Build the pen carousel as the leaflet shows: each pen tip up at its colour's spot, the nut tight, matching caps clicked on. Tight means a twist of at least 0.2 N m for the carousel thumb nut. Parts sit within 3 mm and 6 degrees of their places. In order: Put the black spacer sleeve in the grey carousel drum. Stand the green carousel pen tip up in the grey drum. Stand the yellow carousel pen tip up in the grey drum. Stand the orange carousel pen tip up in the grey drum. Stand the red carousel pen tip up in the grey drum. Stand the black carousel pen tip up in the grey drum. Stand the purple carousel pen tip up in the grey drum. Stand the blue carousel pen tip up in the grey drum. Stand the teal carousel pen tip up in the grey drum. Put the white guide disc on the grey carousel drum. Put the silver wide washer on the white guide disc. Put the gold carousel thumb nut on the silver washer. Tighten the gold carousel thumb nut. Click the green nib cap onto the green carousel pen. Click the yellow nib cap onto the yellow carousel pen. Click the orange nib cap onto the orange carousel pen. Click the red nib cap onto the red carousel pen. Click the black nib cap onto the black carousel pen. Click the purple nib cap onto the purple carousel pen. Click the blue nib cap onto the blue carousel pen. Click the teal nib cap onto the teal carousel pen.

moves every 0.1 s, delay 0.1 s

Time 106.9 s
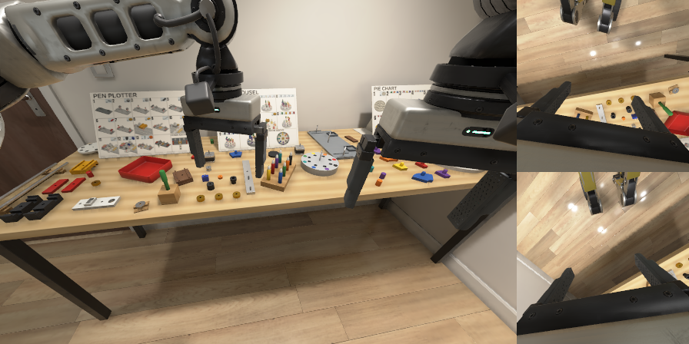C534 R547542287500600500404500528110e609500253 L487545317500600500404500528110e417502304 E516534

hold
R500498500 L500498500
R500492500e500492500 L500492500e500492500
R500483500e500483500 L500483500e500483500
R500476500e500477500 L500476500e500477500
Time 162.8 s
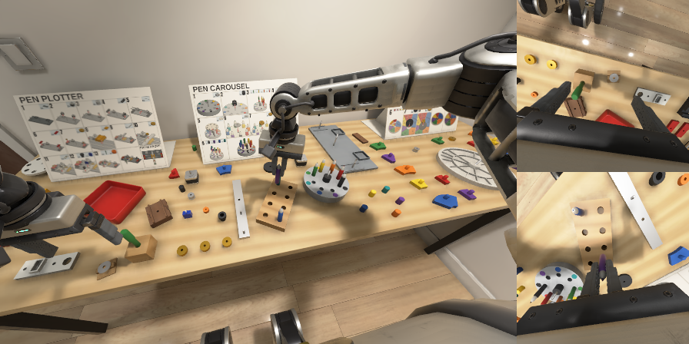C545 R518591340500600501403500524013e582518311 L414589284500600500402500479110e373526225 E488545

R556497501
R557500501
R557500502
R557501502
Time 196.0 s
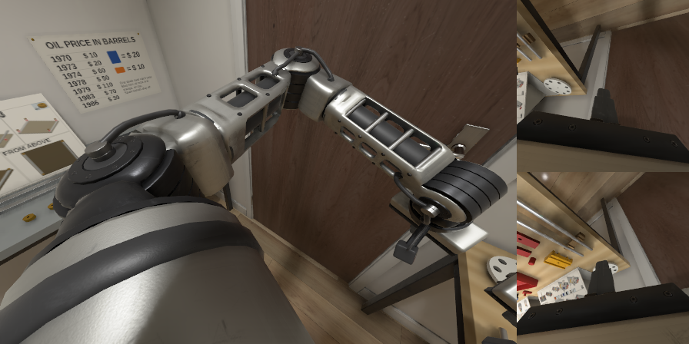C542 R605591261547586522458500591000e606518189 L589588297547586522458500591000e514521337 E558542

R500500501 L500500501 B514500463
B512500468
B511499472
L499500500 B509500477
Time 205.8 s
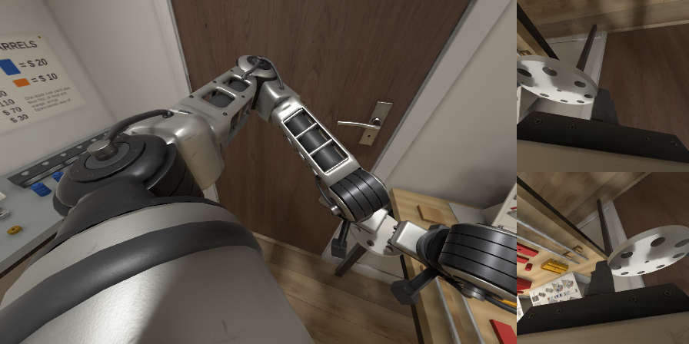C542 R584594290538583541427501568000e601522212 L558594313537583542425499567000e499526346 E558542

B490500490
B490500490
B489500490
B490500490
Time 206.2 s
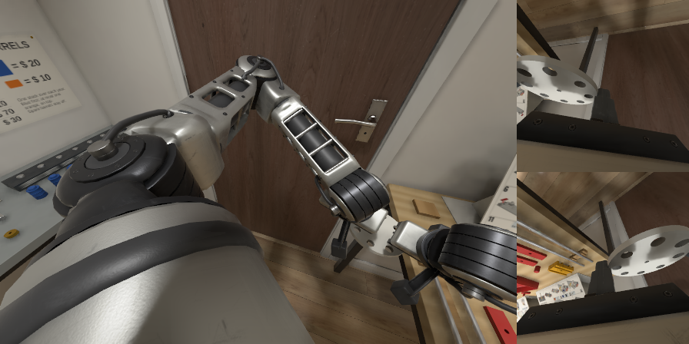C542 R584594290538583541427500568000e600522212 L558594314537583542425499567000e499526346 E558542

B490500490
B491500491
B492500492
B493500493
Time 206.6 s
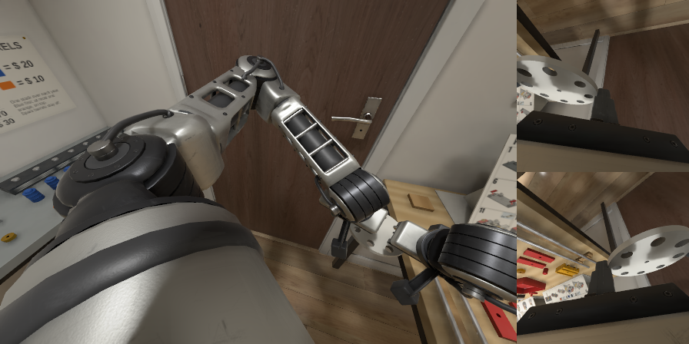C542 R584594290538583541427501568000e600522212 L558594313537583542425499567000e499526346 E558542

B494500494
B495500496
B497500497
hold
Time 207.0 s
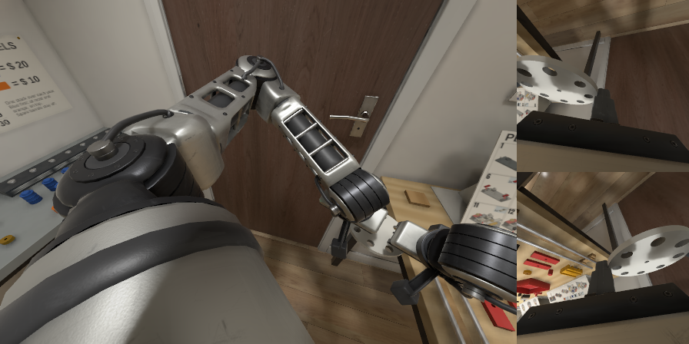C542 R584594290538583541427501568000e601522212 L558594313537583542425499567000e499526346 E558542

hold
B498500498
B496500496
B494500495
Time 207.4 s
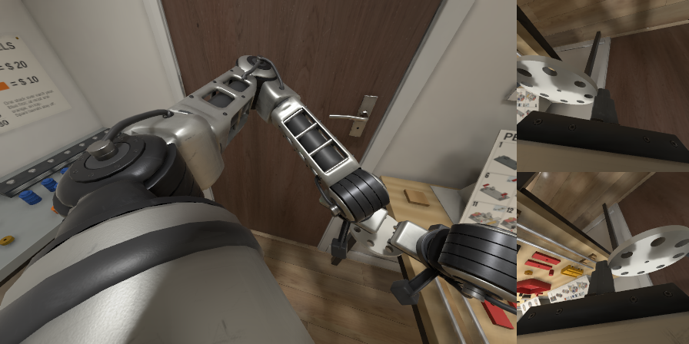C542 R584595290538583541427501568000e600522212 L558594313537583542425499567000e499526346 E558542

B493500494
B492500493
B492500491
B491500490
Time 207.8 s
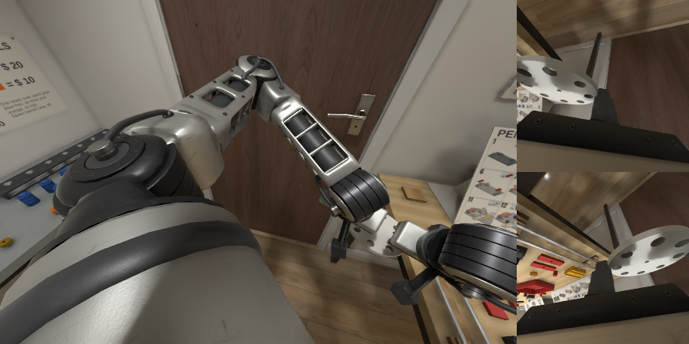C542 R584594290538583541427501568000e600522212 L558594313537583542425499567000e499526346 E558542

B490500490
B489500490
B489500490
B490500490
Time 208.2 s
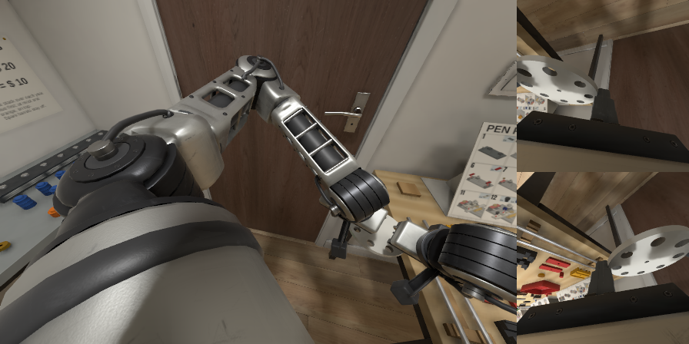C542 R584594290538583541427501568000e601522212 L558594313537583542425499567000e499526346 E558542

B491500490
B491500491
B491500492
B492500493
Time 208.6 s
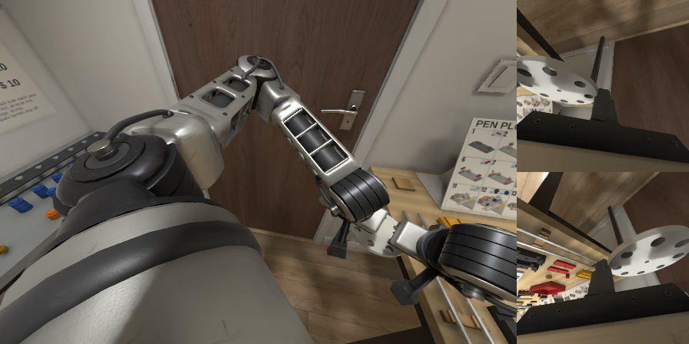C542 R584594290538583541427501568000e600522212 L558594313537583542425499567000e499526346 E558542

B494500494
B496500496
B497500497
hold
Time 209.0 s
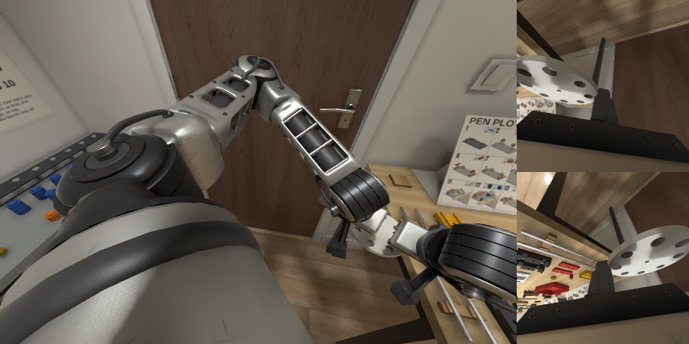C542 R584594290538583541427501568000e600522212 L558594313537583542425499567000e499526346 E558542

hold
B499500498
B497500496
B495500495
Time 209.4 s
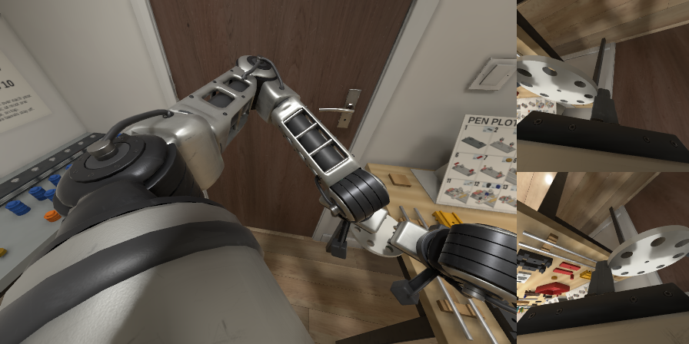C542 R584594290538583541427501568000e600522212 L558594313537583542425499567000e499526346 E558542

B493500494
B492500493
B491500491
B490501491
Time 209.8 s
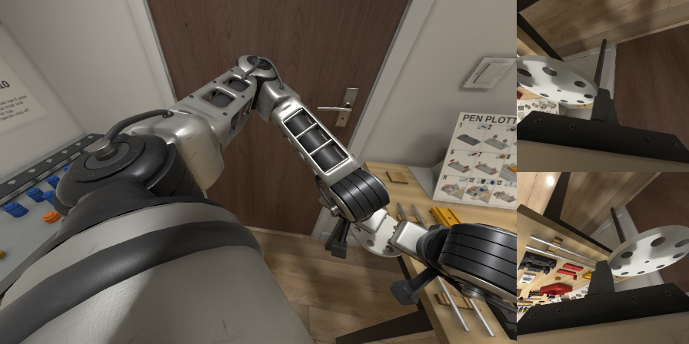C542 R584594290538583541427501568000e601522212 L558594313537583542425499567000e499526346 E558542

B490501490
B490500490
B490500490
B490500490
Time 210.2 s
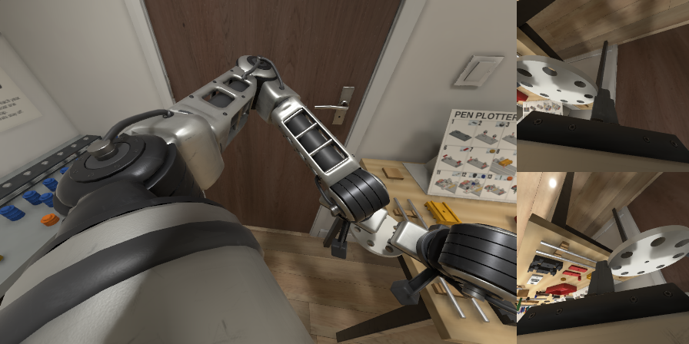C542 R584594290538583541427501568000e601522212 L558594313537583542425499567000e499526346 E558542

B490500490
B490500491
B491500492
B493500493
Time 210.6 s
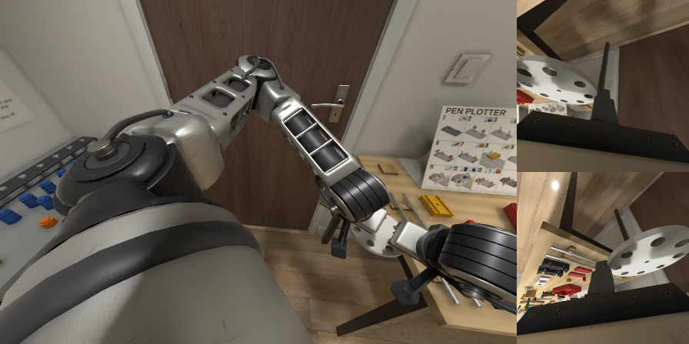C542 R584594290538583541427501568000e600522212 L558594313537583542425499567000e499526346 E558542

B495500494
B496500495
B497500497
hold
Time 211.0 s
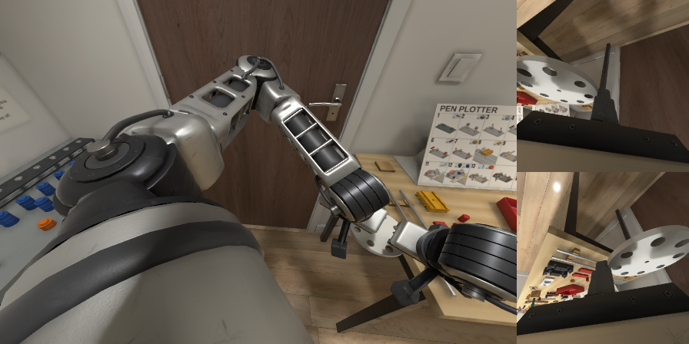C542 R584594290538583541427501568000e600522212 L558594313537583542425499567000e499526346 E558542

B499500499
B498500498
B496500497
B495500495
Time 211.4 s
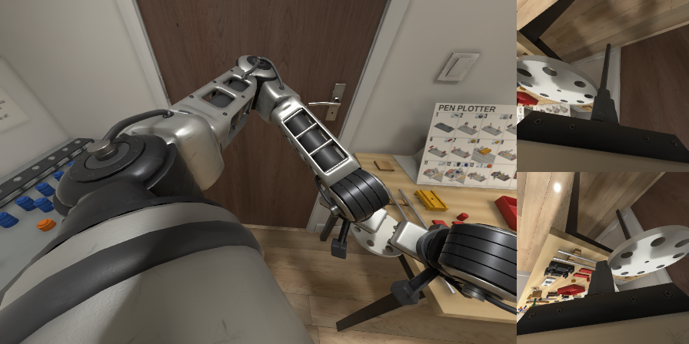C542 R584595290538583541427501568000e600522212 L558594313537583542425499567000e499526346 E558542

B494500494
B493500493
B491500492
B490500490
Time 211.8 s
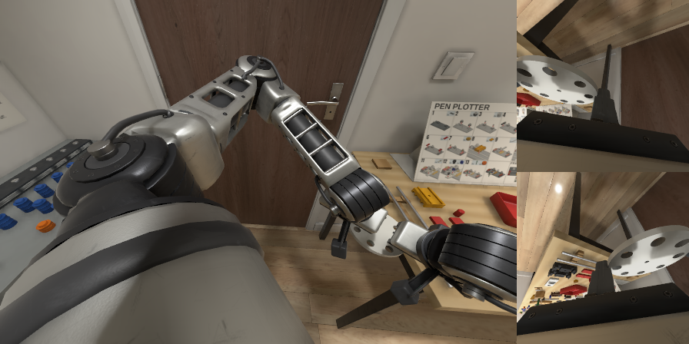C542 R584594290538583541427501568000e600522212 L558594313537583542425499567000e499526346 E558542

B490500490
B490500490
B489500490
B489500490
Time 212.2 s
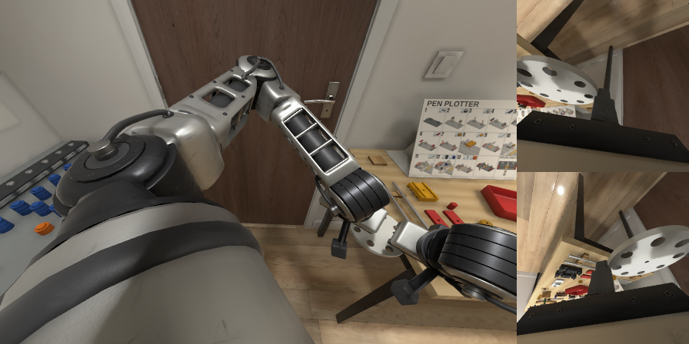C542 R584594290538583541427501568000e600522212 L558594313537583542425499567000e499526346 E558542

B490500490
B491500491
B492500491
B493500493
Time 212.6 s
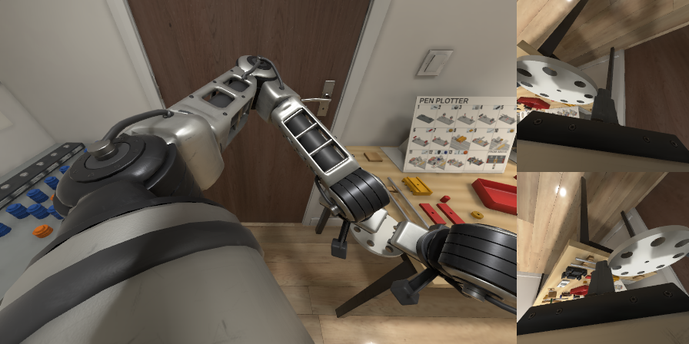C542 R584594290538583541427501568000e601522212 L558594313537583542425499567000e499526346 E558542

B494500494
B495500496
B497500497
hold
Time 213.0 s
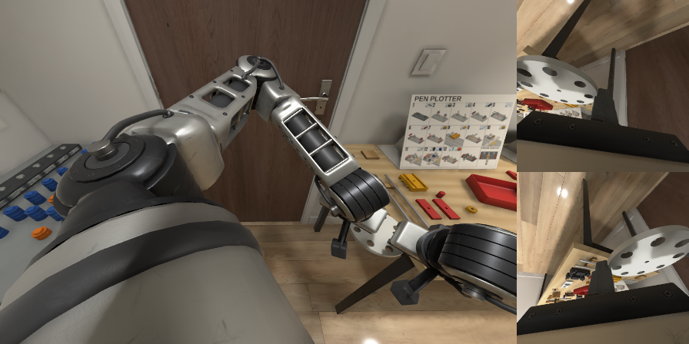C542 R584594290538583541427501568000e601522212 L558594313537583542425499567000e499526346 E558542

B499500499
B498500498
B497500496
B495500495
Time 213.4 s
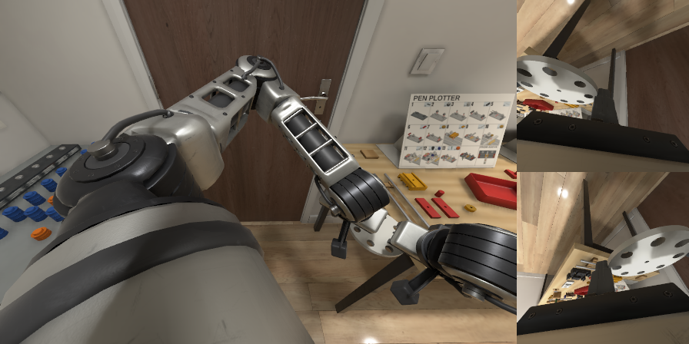C542 R584594290538583541427501568000e600522212 L558594313537583542425499567000e499526346 E558542

B494500494
B492500493
B491501492
B490501491
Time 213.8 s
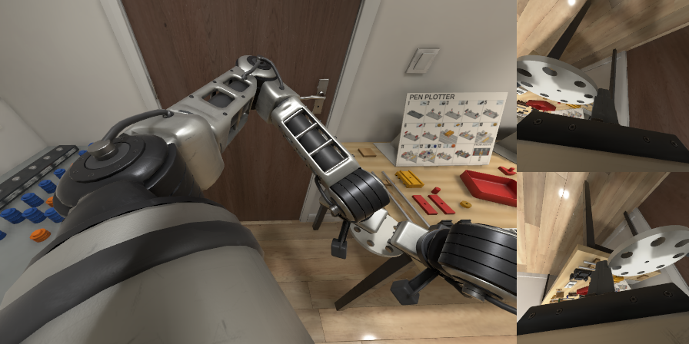C542 R584594290538583541427501568000e601522212 L558594313537583542425499567000e499526346 E558542

B490500490
B490500489
B490500490
B490500490
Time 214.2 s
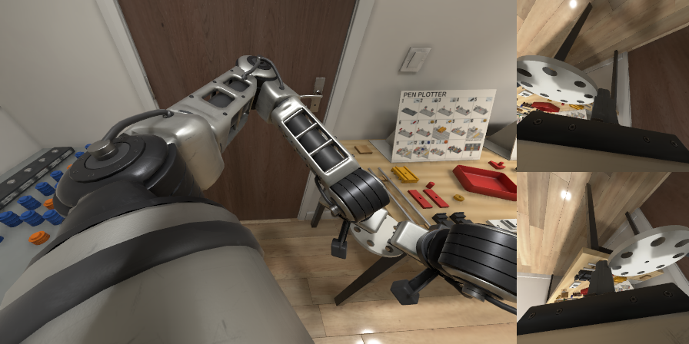C542 R584594290538583541427501568000e600522212 L558594313537583542425499567000e499526346 E558542

B490500490
B491500491
B492500492
B493500493
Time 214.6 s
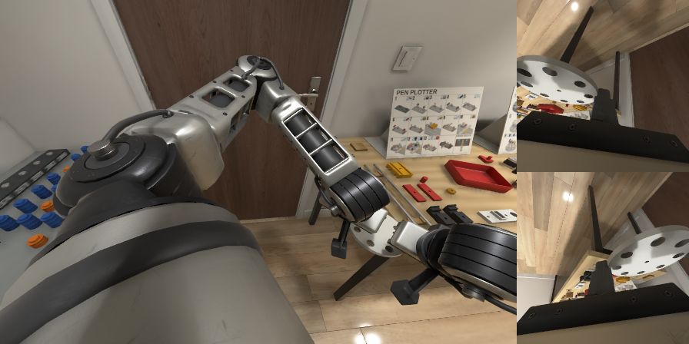C542 R584594290538583541427501568000e600522212 L558594313537583542425499567000e499526346 E558542

B494500494
B495500495
B496500497
hold
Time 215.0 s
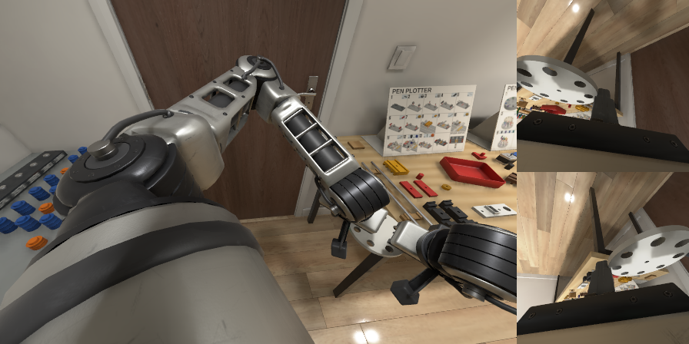C542 R584594290538583541427501568000e600522212 L558594313537583542425499567000e499526346 E558542

B499500499
B499500498
B497500497
B495500495
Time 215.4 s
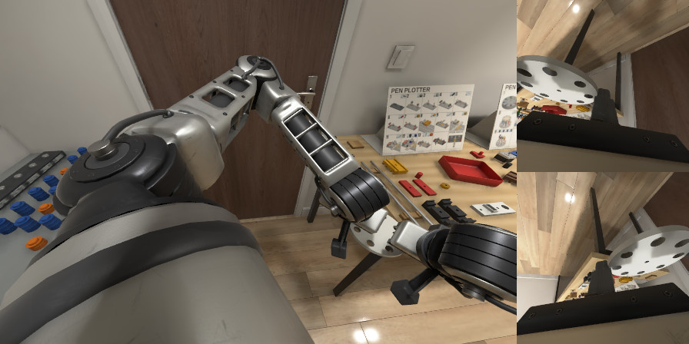C542 R584594290538583541427501568000e600522212 L558594313537583542425499567000e499526346 E558542

B494500494
B493500493
B491500492
B490500491
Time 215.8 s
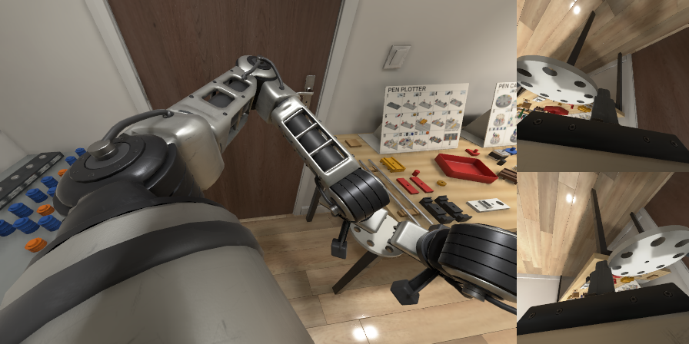C542 R584594290538583541427501568000e600522212 L558594313537583542425499567000e499526346 E558542

B490500490
B490500490
B490500489
B490500490
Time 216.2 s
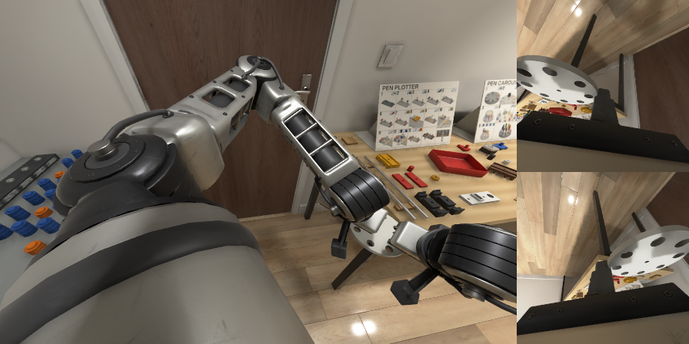C542 R584594290538583541427501568000e600522212 L558594313537583542425499567000e499526346 E558542

B490500490
B490500491
B491500491
B492500492
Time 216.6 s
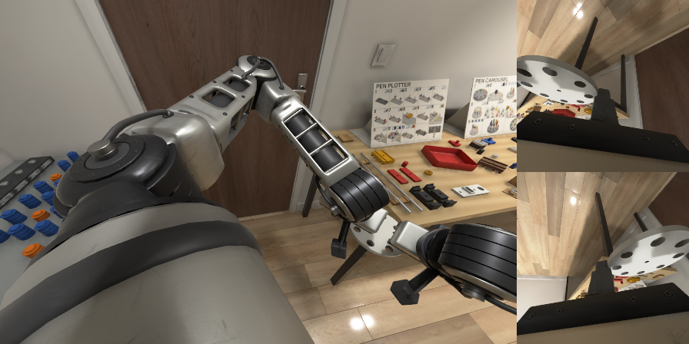C542 R584594290538583541427501568000e600522212 L558594313537583542425499567000e499526346 E558542

B494500494
B495500495
B496500496
hold
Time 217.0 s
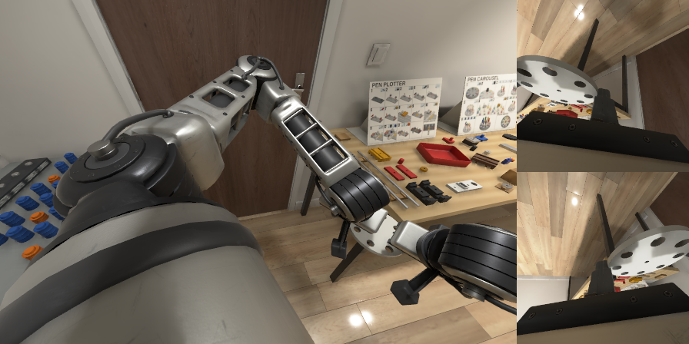C542 R584594290538583541427501568000e601522212 L558594313537583542425499567000e499526346 E558542

hold
B499500499
B497500497
B495500496
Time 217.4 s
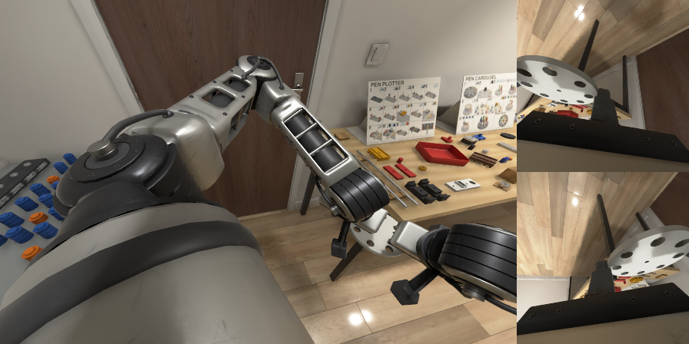C542 R584595290538583541427501568000e600522212 L558594313537583542425499567000e499526346 E558542

B494500495
B493500493
B492501491
B491501491
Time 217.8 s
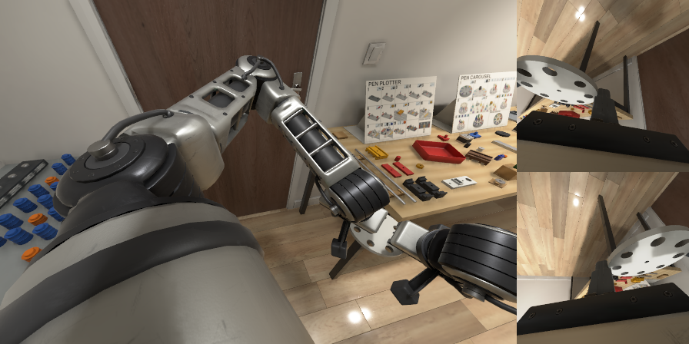C542 R584594290538583541427501568000e601522212 L558594313537583542425499567000e499526346 E558542

B490500491
B490500490
B490500489
B490500490
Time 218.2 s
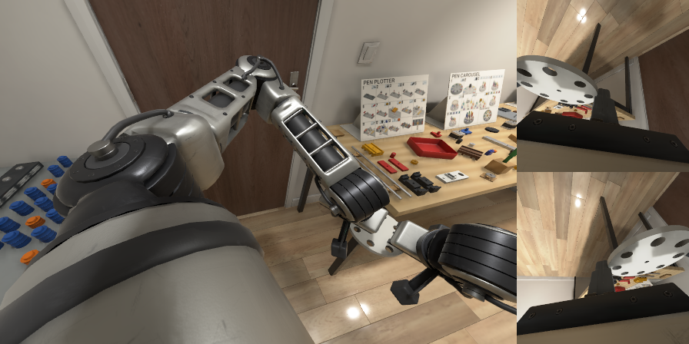C542 R584594290538583541427501568000e601522212 L558594313537583542425499567000e499526346 E558542

B489500490
B490500491
B491500491
B493500492
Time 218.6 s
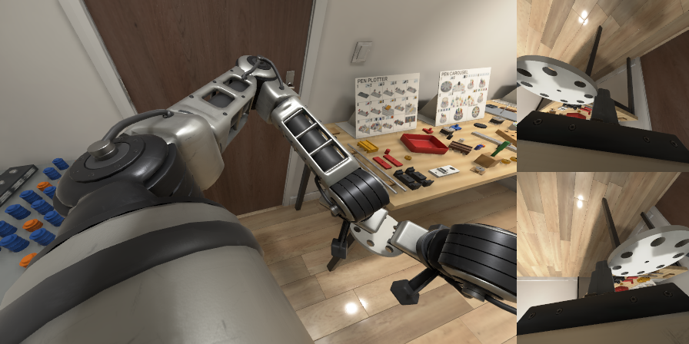C542 R584594290538583541427501568000e601522212 L558594314537583542425499567000e499526346 E558542

B494500493
B495500495
B496500497
B497500498
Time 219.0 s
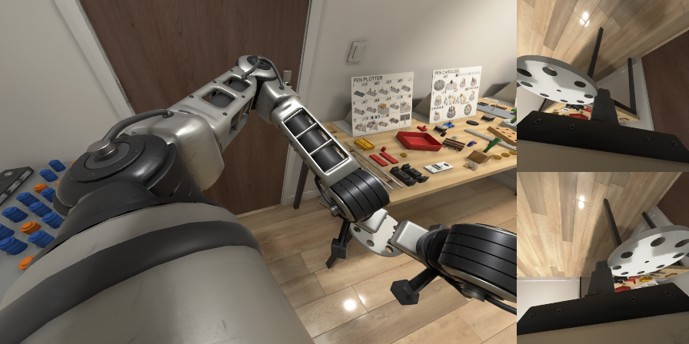C542 R584594290538583541427501568000e601522212 L558594313537583542425499567000e499526346 E558542

hold
B498500497
B495500495
B491500491
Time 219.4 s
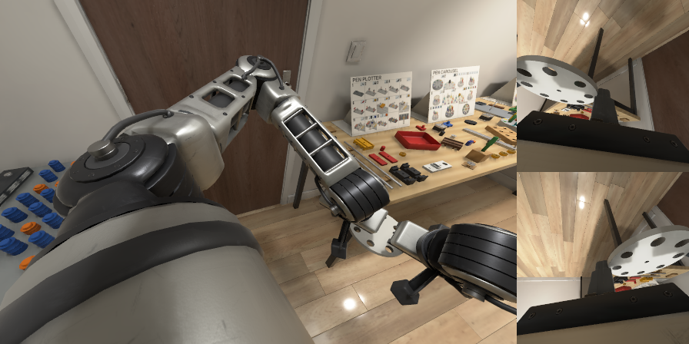C542 R584595290538583541427501568000e600522212 L558594313537583542425499567000e499526346 E558542

B488500489
B486500486
B484500485
B484500484
